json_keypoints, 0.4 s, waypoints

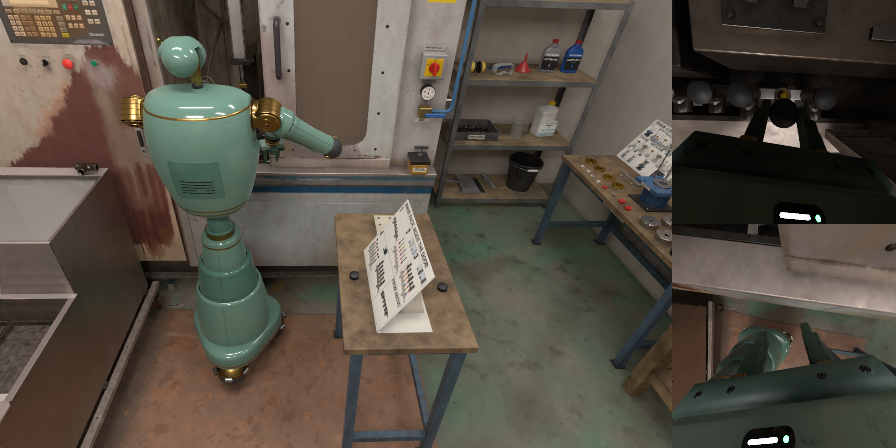R 322 -201 1036, 32 13 -94, 37 -93 0, 46. L 530 -44 1083, 34 -5 -94, -15 -99 0, 37. Base. Camera -1435 -445 1991, 79 -4 -61, -2 -100 3
{"right": {"points": [284.1, -216.7, 1148.8, 310.0, -170.6, 1036.1, 334.6, -232.0, 1036.1]}, "left": {"points": [489.3, -38.1, 1195.9, 525.8, -72.3, 1083.3, 534.2, -16.2, 1083.2]}, "base": [0.0, 0.0, 0.000]}

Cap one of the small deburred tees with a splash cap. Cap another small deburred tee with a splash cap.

{"right": {"points": [284.0, -216.5, 1148.9, 309.9, -170.4, 1036.2, 334.5, -231.8, 1036.1]}, "left": {"points": [508.1, -39.7, 1164.6, 548.2, -56.7, 1052.4, 551.3, -36.6, 1052.3]}, "base": [0.1, 0.0, 0.000]}
